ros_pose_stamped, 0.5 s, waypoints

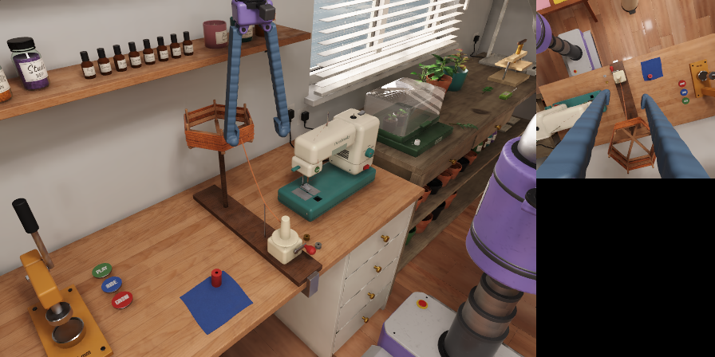R 564 547 1173, 0 -2 -100, 39 92 -2, 105. Camera -84 1088 1616, 61 -55 -57, -67 -74 0
pose: {position: {x: 0.5640, y: 0.5469, z: 1.1731}, orientation: {x: 0.200, y: 0.980, z: -0.009, w: 0.000}}
gripper: {position: 0.1050}

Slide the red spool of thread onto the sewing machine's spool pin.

pose: {position: {x: 0.5438, y: 0.6519, z: 1.1201}, orientation: {x: 0.201, y: 0.980, z: 0.000, w: -0.003}}
gripper: {position: 0.0950}
